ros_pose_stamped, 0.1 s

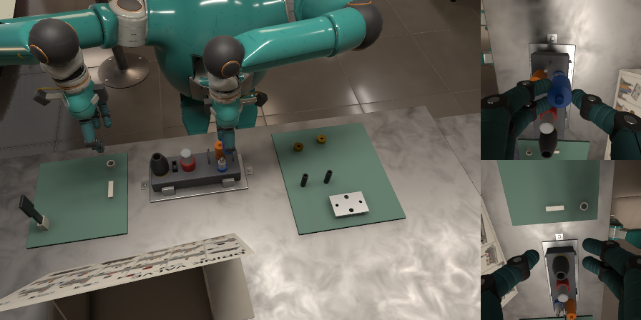R 446 -292 206, 0 1 -100, -100 1 0, 48, tips 0 -33 146, 12 32 146, -12 32 147. L 473 -26 165, 0 0 -100, 100 0 0, 19, tips 0 19 145, 12 -18 147, -12 -16 147. Base. Camera 979 -81 821, -56 9 -82, 16 99 1
right_pose: {position: {x: 0.4462, y: -0.2923, z: 0.2056}, orientation: {x: -0.702, y: 0.712, z: 0.004, w: 0.002}}
right_gripper: {position: 0.0478}
right_thumb: {thumb_x: 0.0000, thumb_y: -0.0330, thumb_z: 0.1455}
right_index: {index_x: 0.0115, index_y: 0.0318, index_z: 0.1465}
right_middle: {middle_x: -0.0115, middle_y: 0.0321, middle_z: 0.1469}
left_pose: {position: {x: 0.4732, y: -0.0262, z: 0.1655}, orientation: {x: -0.707, y: -0.708, z: 0.000, w: 0.003}}
left_gripper: {position: 0.0186}
left_thumb: {thumb_x: 0.0000, thumb_y: 0.0188, thumb_z: 0.1452}
left_index: {index_x: 0.0115, index_y: -0.0176, index_z: 0.1467}
left_middle: {middle_x: -0.0115, middle_y: -0.0163, middle_z: 0.1471}
base: {forward: 0.0000, left: 0.0000, turn_left: 0.000}

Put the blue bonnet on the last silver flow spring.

right_pose: {position: {x: 0.4462, y: -0.2922, z: 0.2055}, orientation: {x: -0.702, y: 0.712, z: 0.004, w: 0.002}}
right_gripper: {position: 0.0482}
right_thumb: {thumb_x: 0.0000, thumb_y: -0.0332, thumb_z: 0.1455}
right_index: {index_x: 0.0115, index_y: 0.0312, index_z: 0.1464}
right_middle: {middle_x: -0.0115, middle_y: 0.0319, middle_z: 0.1469}
left_pose: {position: {x: 0.4720, y: -0.0395, z: 0.1505}, orientation: {x: -0.707, y: -0.708, z: 0.000, w: 0.001}}
left_gripper: {position: 0.0036}
left_thumb: {thumb_x: 0.0000, thumb_y: 0.0132, thumb_z: 0.1435}
left_index: {index_x: 0.0115, index_y: -0.0133, index_z: 0.1455}
left_middle: {middle_x: -0.0115, middle_y: -0.0118, middle_z: 0.1459}
base: {forward: -0.0002, left: 0.0001, turn_left: 0.000}
